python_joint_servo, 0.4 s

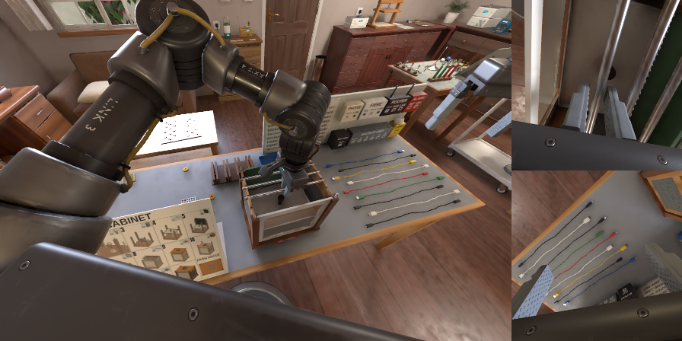R joints 142 33 -132 89 -84 42 132, 520 -361 1232, 0 0 -100, 0 100 0, 110. L joints 111 -4 -110 103 -65 16 133, 441 -17 1001, 0 0 -100, 89 45 0, 19. Torso joints 763. Base. Head 12 50. Camera 126 16 1454, 63 13 -77, 21 -98 0
right.servo_j([2.484, 0.579, -2.302, 1.555, -1.470, 0.726, 2.303])
right.gripper.move(0.110)
left.servo_j([1.931, -0.068, -1.918, 1.790, -1.136, 0.273, 2.324])
left.gripper.move(0.019)
torso.move(0.763)
base.move(0.000, 0.000, 0.000)
head.move(0.207, 0.874)

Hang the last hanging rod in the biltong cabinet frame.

right.servo_j([2.482, 0.576, -2.302, 1.553, -1.469, 0.727, 2.303])
left.servo_j([1.999, 0.006, -1.872, 1.869, -1.164, 0.324, 2.334])
